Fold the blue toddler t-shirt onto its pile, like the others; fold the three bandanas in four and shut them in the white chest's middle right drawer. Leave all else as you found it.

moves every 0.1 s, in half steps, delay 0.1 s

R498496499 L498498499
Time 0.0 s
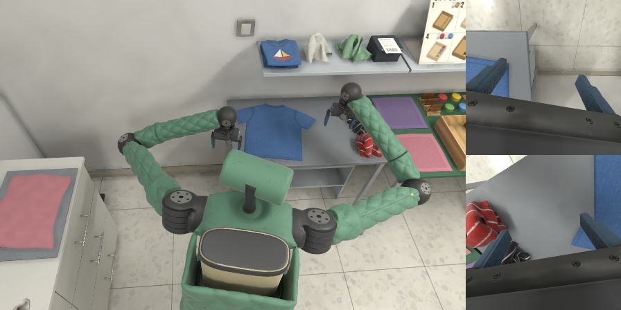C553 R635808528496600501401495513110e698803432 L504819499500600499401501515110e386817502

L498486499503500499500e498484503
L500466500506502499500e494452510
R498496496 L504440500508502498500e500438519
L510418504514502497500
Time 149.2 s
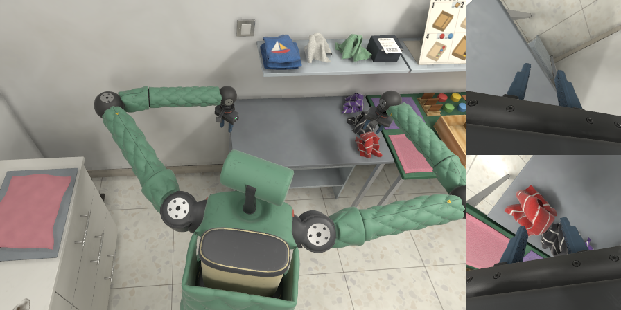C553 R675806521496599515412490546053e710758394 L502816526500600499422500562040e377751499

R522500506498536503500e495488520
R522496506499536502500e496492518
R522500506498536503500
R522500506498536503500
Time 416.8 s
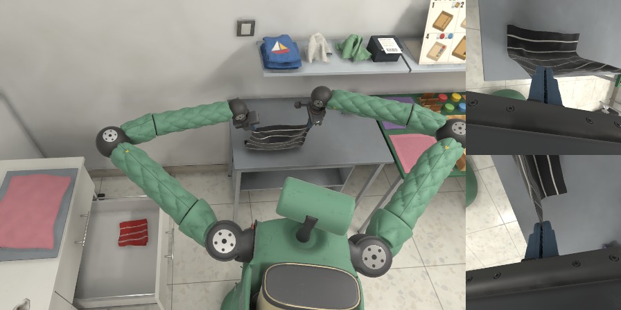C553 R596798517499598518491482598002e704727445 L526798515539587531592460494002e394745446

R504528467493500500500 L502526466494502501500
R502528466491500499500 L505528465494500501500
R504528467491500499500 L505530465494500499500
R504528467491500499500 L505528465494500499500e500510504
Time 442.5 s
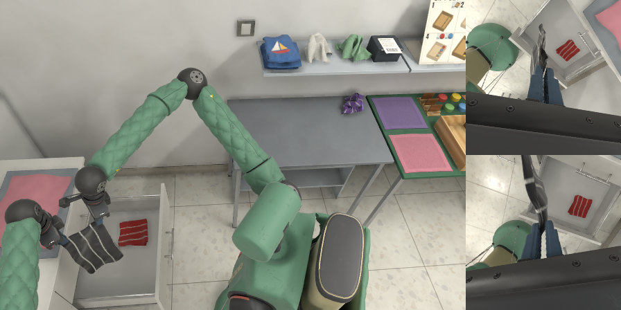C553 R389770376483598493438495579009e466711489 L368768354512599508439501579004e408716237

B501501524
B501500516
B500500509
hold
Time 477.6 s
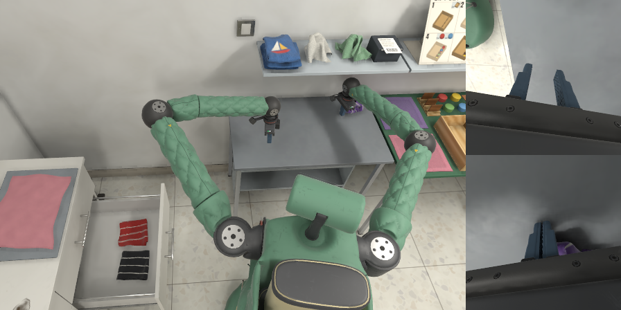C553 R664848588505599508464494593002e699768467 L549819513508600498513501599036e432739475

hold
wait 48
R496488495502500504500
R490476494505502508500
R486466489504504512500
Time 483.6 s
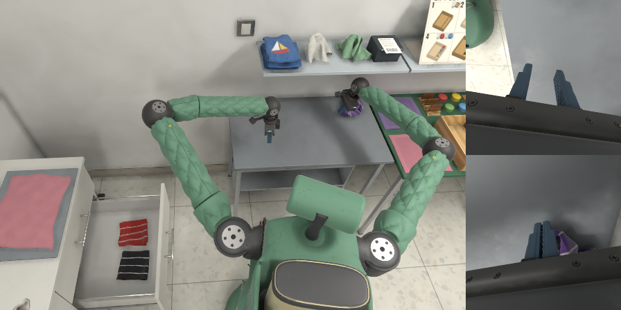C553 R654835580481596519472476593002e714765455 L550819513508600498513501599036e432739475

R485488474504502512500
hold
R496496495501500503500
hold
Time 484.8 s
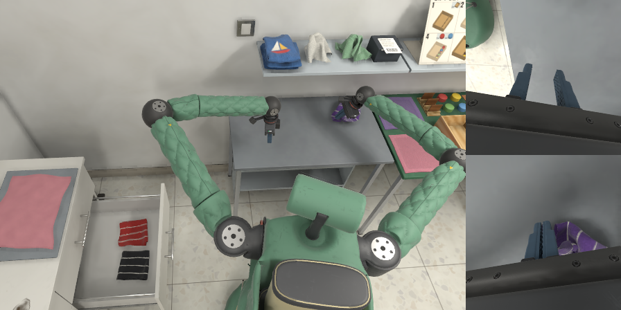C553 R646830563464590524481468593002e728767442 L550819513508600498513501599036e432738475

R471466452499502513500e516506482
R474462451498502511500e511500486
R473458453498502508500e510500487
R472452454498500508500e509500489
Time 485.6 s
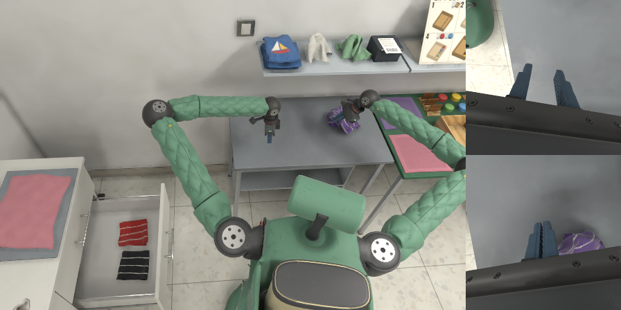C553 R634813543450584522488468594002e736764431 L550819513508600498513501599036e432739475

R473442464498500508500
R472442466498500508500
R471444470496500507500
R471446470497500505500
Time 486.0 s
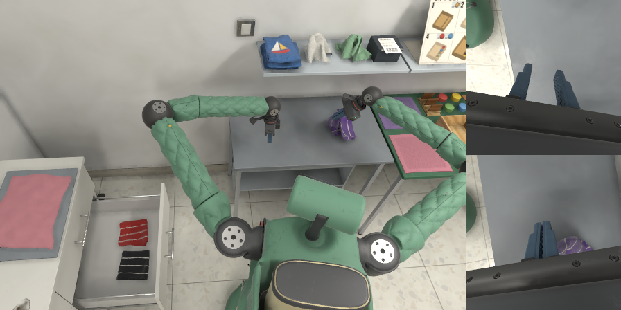C553 R628801536446581521491469595002e737760428 L550819513508600498513501599036e432739475

R472444473497500505500
R472440473497500505500
R471440475497500505500e488478512
R471440475497500505500
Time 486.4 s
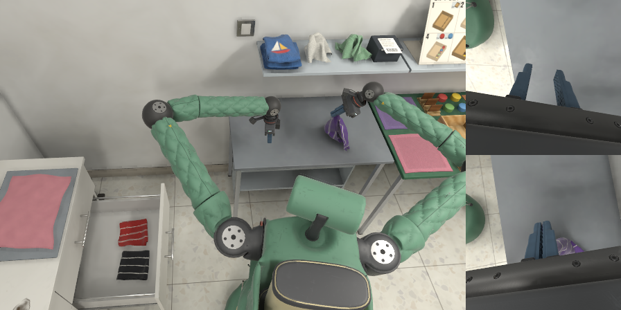C553 R623789530443580519492471595002e737757427 L550819513508600498513501599036e432739475

R468438476497500505500
R468442476497500505500
R469440478497500505500
R469440478497500505500
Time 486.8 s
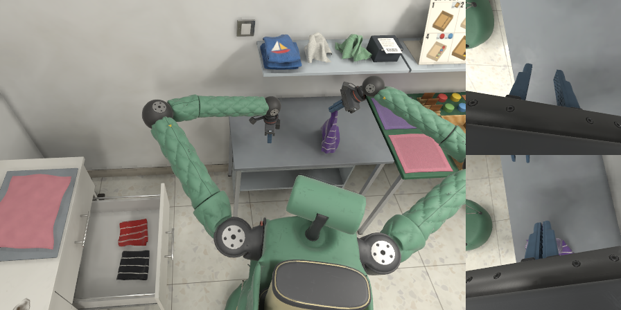C553 R616777525440578518493473596002e736752428 L550819513508600498513501599036e432739475

R469442481498500503500e483478516
R468442483497500505500e481474516
R467440485495500504500e477478521
R466442483495500504500
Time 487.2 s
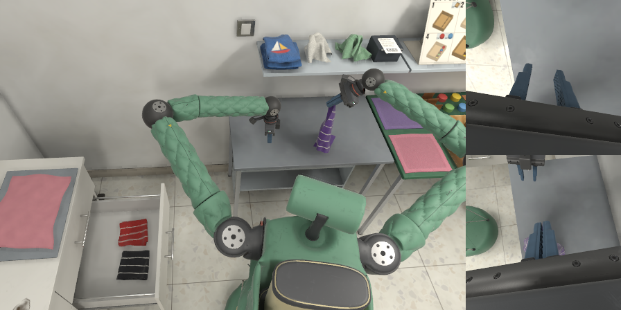C553 R610765522437576516494475597002e733746429 L550819513508600498513501599036e432739475

R466442486495500504500
R466440486495498504500
R465444485495498504500
R463442487e474478524
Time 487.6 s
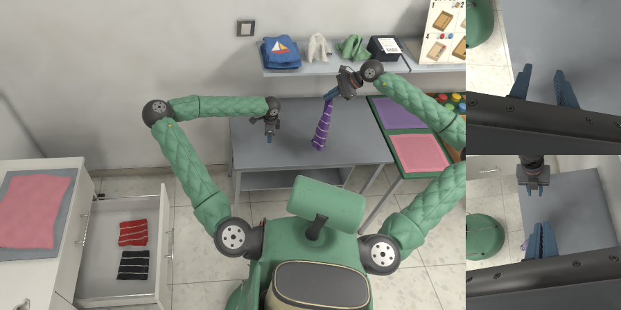C553 R603753519435575513495479598002e729742432 L550819513508600498513501599036e432739475

R465444488498500503500e473476521
R471452489497500505500e476482520
R481466493
R489480495499500502500
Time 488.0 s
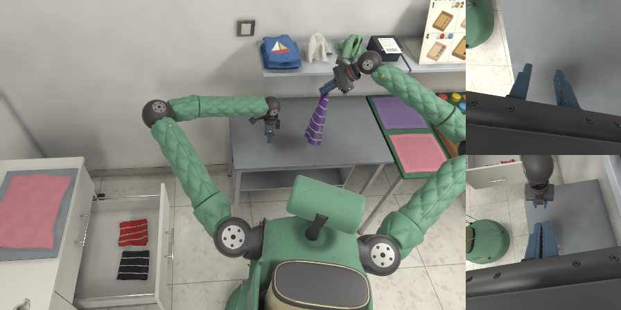C553 R596741517433573510495481598002e725736435 L549819513508600498513501599036e432739475

hold
hold
hold
hold
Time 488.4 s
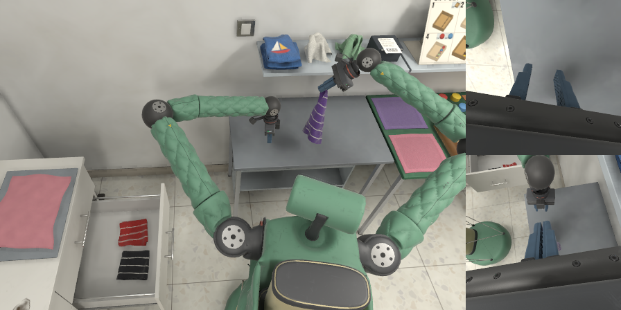C553 R594739517432573510495482598002e724735436 L550819513508600498513501599036e432739475

hold
hold
hold
hold
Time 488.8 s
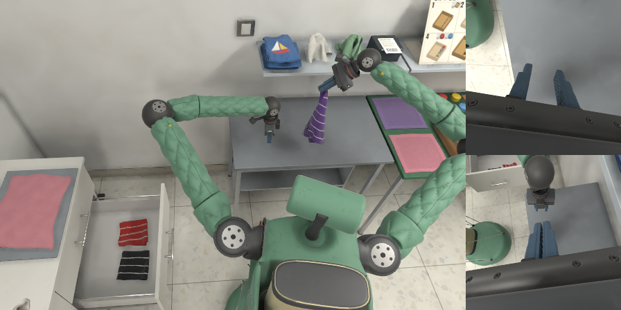C553 R594739517432573510495482598002e724735436 L550819513508600498513501599036e432739475

hold
hold
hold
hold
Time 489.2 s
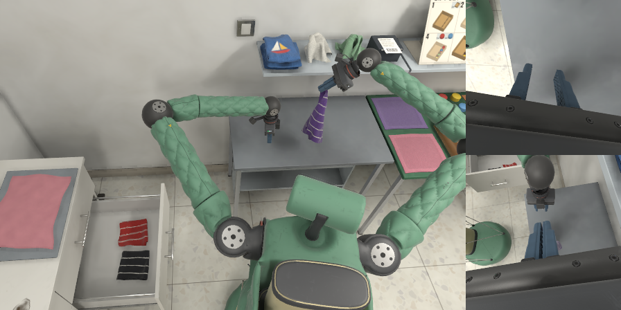C553 R594739517432573510495482598002e724735436 L550819513508600498513501599036e432739475

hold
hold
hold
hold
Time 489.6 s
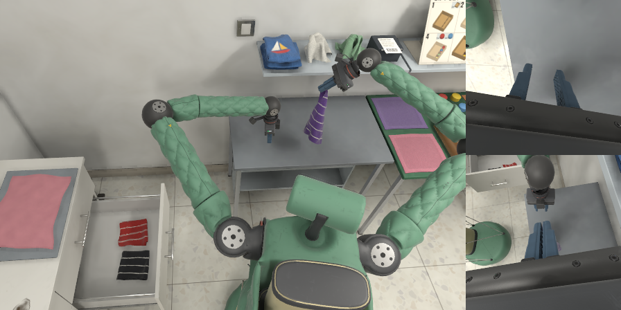C553 R594739517432573510495482598002e724735436 L550819513508600498513501599036e432739475

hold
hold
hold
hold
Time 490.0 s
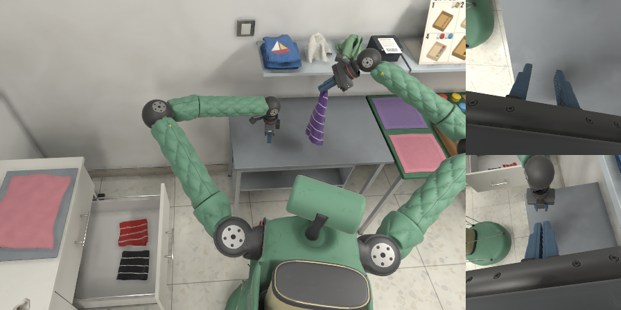C553 R594739517432573510495482598002e724735436 L550819513508600498513501599036e432739475

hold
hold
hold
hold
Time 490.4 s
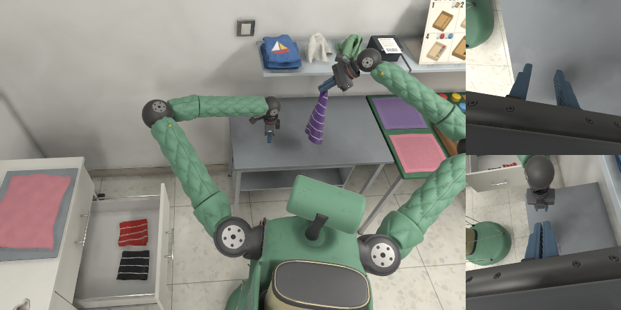C553 R594739517432573510495482598002e724735436 L550819513508600498513501599036e432739475

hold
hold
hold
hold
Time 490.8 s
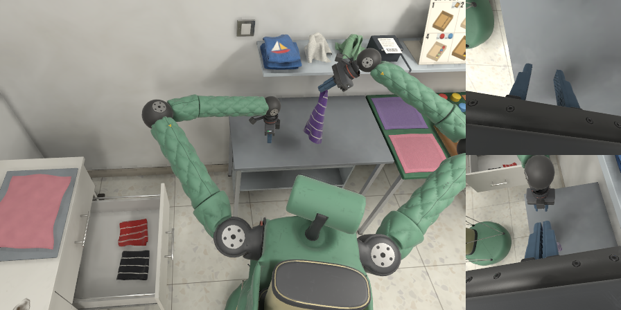C553 R594739517432573510495482598002e724735436 L550819513508600498513501599036e432739475

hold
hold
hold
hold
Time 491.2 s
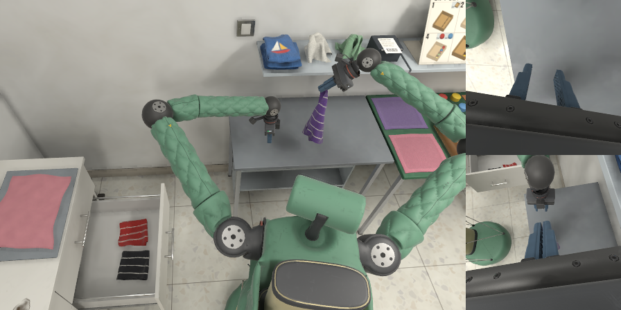C553 R594739517432573510495482598002e724735436 L550819513508600498513501599036e432739475

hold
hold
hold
L497494498500498493500
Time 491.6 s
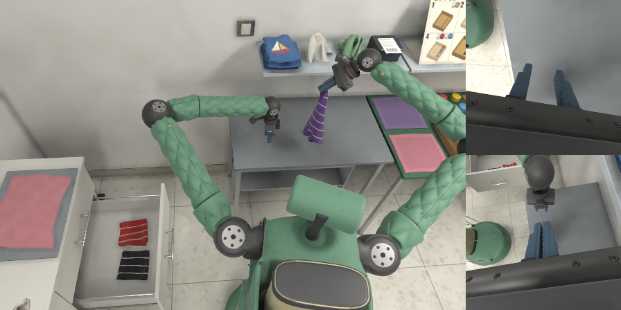C553 R594739517432573510495482598002e724735436 L550819513508600498513501599036e432739475

L495488497498496487500
L491482495500496481500
L491478495500494474500
L494478494499494471500
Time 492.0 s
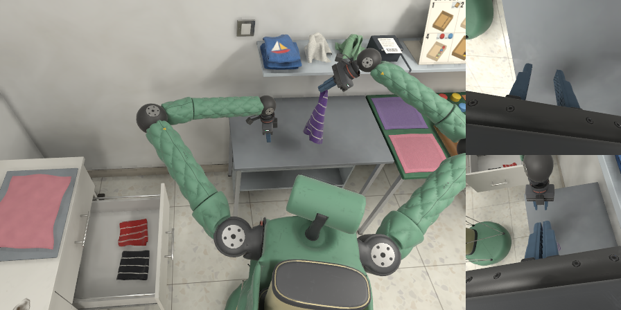C553 R594739517432573510495482598002e724735436 L548817513518598498510500599036e426741472

L496476495500494469503
L499476494499494471500e459534475
L499476494497492470500e464532475
L502476497499494471500e467532477
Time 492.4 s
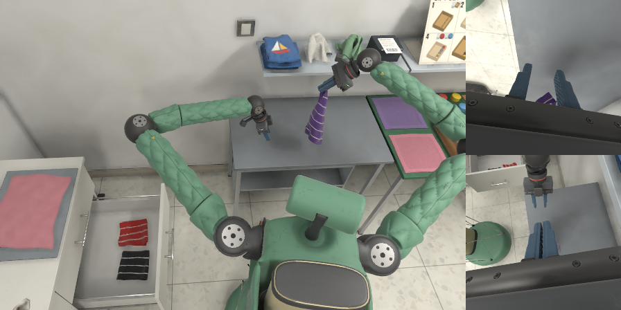C553 R594739517432573510495482598002e724735436 L548813512539592498505500600039e415748465

L504476498500494469496
L506476494499494471500
L508476495500496469500
L510474495502496471500
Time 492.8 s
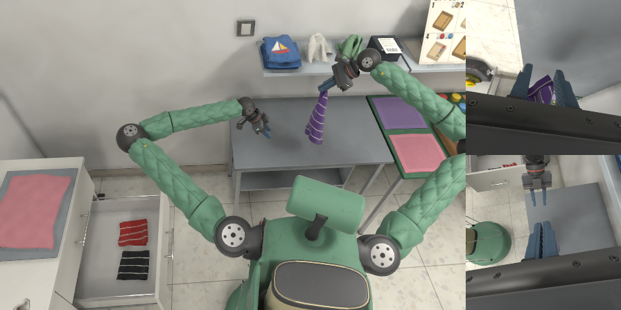C553 R594739517432573510495482598002e724735436 L549809511559581500501500600035e407755459

L512476496502496471500
L515476495502496471500e484530488
L515476495502496471500
L516476493502496471500
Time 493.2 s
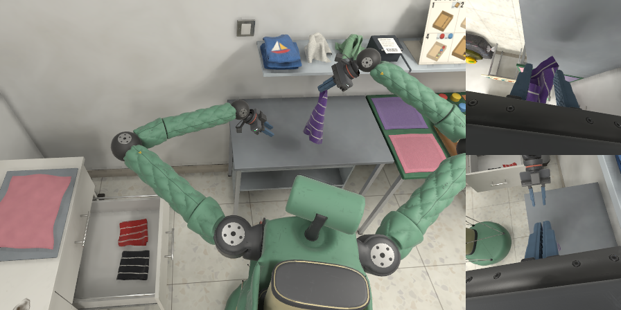C553 R594739517432573510495482598002e724735436 L551804511575566503498499600035e402762454

L518476494502496471500
L521474496502496471500
L519476495501498472500
L518480494501498475500
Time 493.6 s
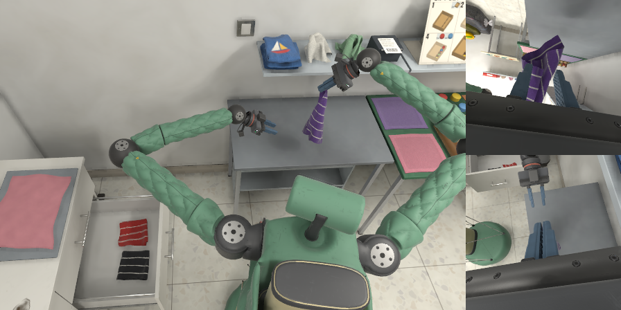C553 R594739517432573510495482598002e724735436 L555800510587548505494499600035e399769451

L515484495502498482500
L509490496501498491500
hold
hold
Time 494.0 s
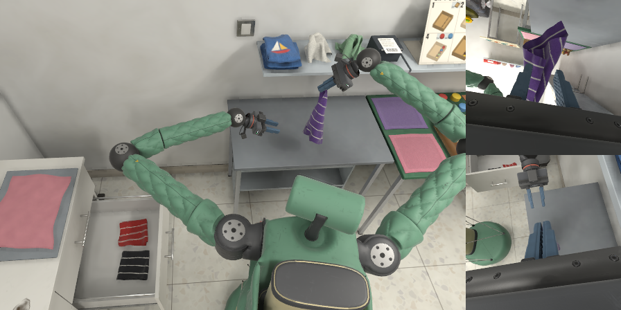C553 R594739517432573510495482598002e724735436 L558798510592539507493499600035e398774451

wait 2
L504496498
hold
L504498498
hold
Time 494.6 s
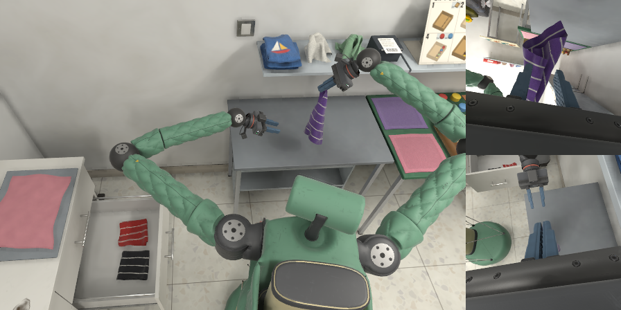C553 R594739517432573510495482598002e724735436 L558798510592539507493499600035e398774451

hold
hold
R502498497500494500500 L503496499500502500503
R501496494500488500500 L503496499500504500500e509508512
R501496494501484498500e492506514 L504496500500508500500e511508516
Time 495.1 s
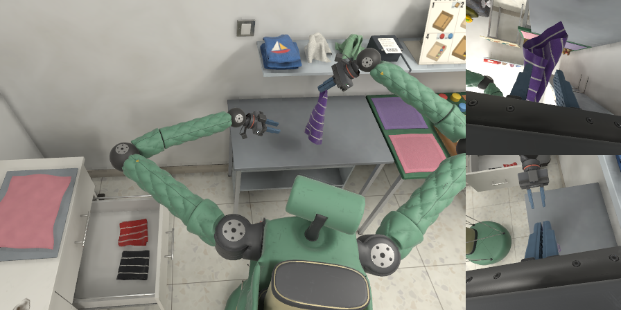C553 R594739516432573509493482598002e724736436 L558798510592539506494499600035e398775451

R499496490501480498500 L504496500500510500495
R500498488501476498500 L504496500500510500500
R500496488500476500500 L505494503500508500500
R502498489500476500500 L506496501500508500500
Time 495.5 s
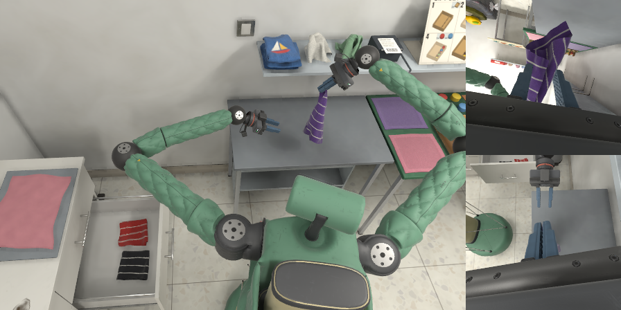C553 R594739515432574500479481596002e722736439 L558798510592539500500500600033e399776453

R500496488501476498500 L504496500500510500500
R500496488501476498500 L503496502500510500500
R500498488501476498500 L505496503500510500500
R502498489501476498500 L506496501500508500500
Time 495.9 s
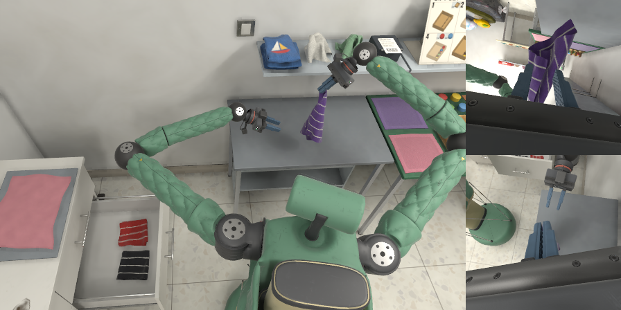C553 R594739513434574488462481590002e719739443 L559798511592539494507500600033e401778456

R504496490500476500500 L506494501500508500500
R502496489500476500500 L504494500500510500500
R502498489501476498500 L503496502500510500500
R502498489501476498500 L505498503500510500500
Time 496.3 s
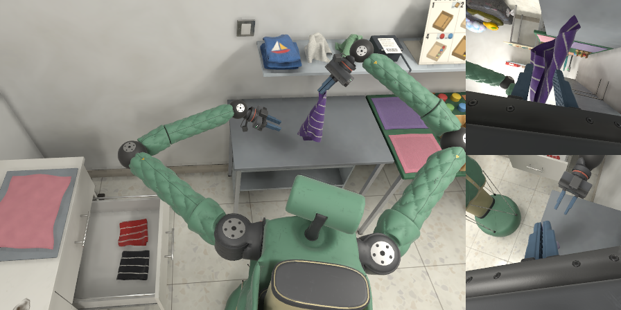C553 R594739511438575477446481582002e715741448 L559797512591538487514500599033e404780458

R502498489501476498500 L506496501500510500503
R502498489501476498500e477506521 L506494501500508500500
R505496489500478500500e477504521 L503494502502508501500
R505496489500476500500e476508523 L504496500502510501497
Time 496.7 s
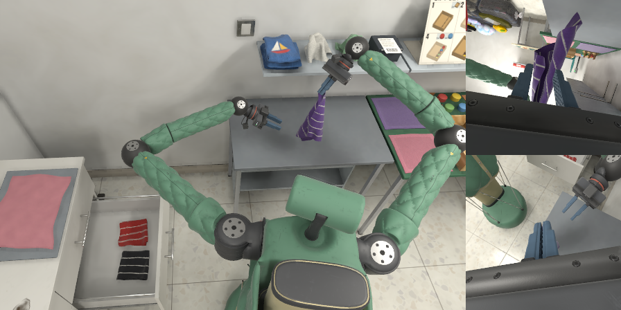C553 R594739510444576467432481571002e711741451 L560797514590538481521500598035e406782461

R504498490501476498500 L506496501500510500495
R501498491501476498500 L505496503500510500500
R504498490501478498500 L503496502500508500500
R505496489503476499500 L504496500500508500500e519506519
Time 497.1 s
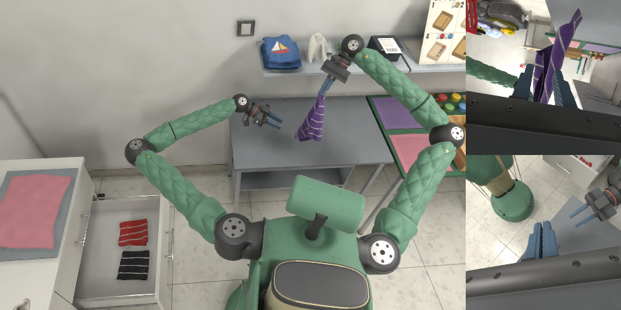C553 R595739508451576458421481558002e708741455 L560797515589539474528500596031e409783464

R502496489503476499500 L506496501500510500500e519508519
R502496489501476498500 L506496501500510500500e521516520
R504498490501476498500 L503498502500510500500e522520521
R505500491500476500500 L502498504500510500500
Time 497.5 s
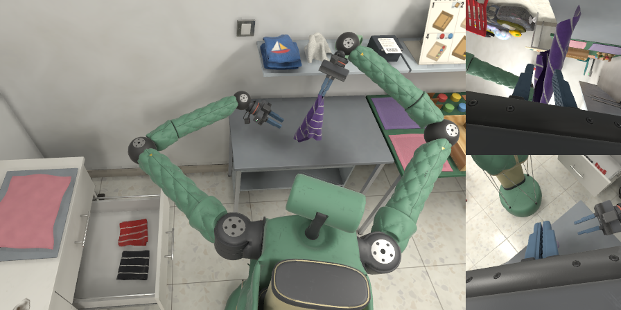C553 R595739507460577451412481543002e704741458 L560796516587538468534500594031e412783466

R504496493500478500500 L505494503500508500500
R505496491501482498500e477492514 L504494500500506500500
R504496490501486498500e484486507 L503496499500506500500
R501496494500492500500e487494506
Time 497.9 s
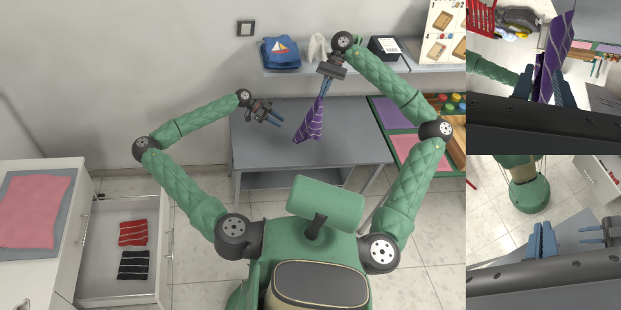C553 R596739506469577445406482528002e700741461 L561796517585538463540500592031e414785469

hold
R503498499 L503498499
hold
hold
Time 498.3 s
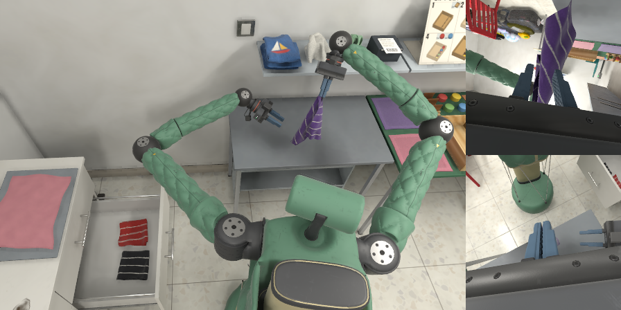C553 R596739505471577444405482524002e699740460 L561796518584538461542500591031e415785469

hold
hold
R503498495
hold
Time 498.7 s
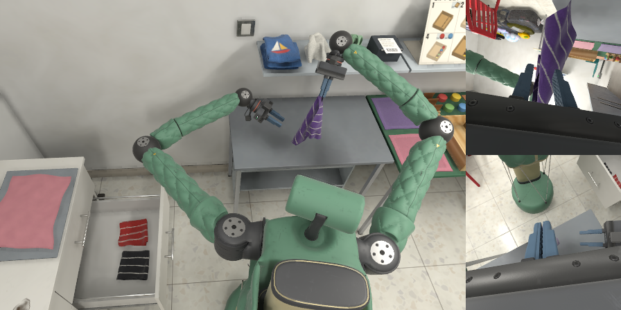C553 R596739505471577444405482524002e699740460 L561796517584538462542500591031e415785469

hold
hold
hold
hold
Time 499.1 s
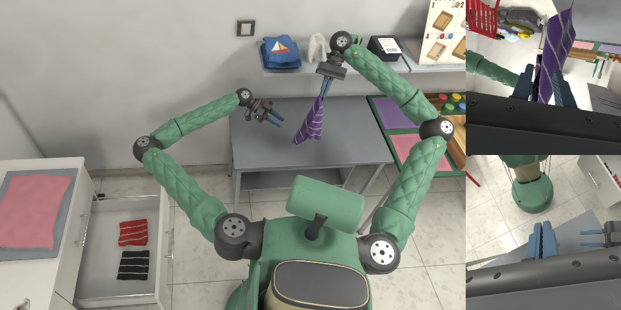C553 R596739505471577444405482524002e700740460 L561796518584538462542500591031e415785469

hold
hold
hold
hold
